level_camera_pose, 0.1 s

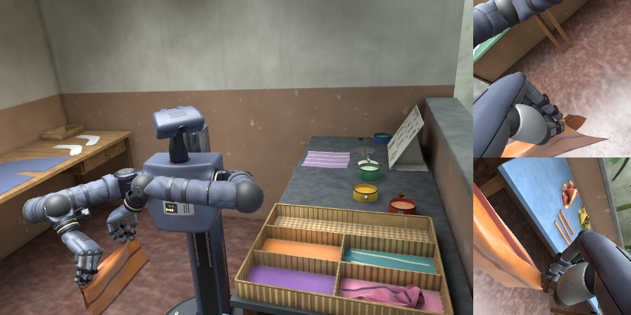R -466 638 858, -11 91 -41, 96 -1 -29, 0, tips 15 35 123, 21 42 123, 5 44 125, -12 47 121, -28 49 109. L -411 636 1069, -2 100 1, 95 2 -31, 0, tips 15 -33 125, 21 -47 125, 3 -47 126, -13 -47 122, -27 -49 109. Base. Camera 1630, -3 34 94, 100 8 0
R384660465489591459596499471000t500500500i500500500m500500500r500500500l500500500 L397659517498600501595502469000t500500500i500500500m500500500r500500500l500500500 B500500500

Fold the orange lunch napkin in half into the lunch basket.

Rt501509497i499497499m500498499r500501500l500501500 Lt502481494i500508497m501505497r500499500l500499500 B500500538
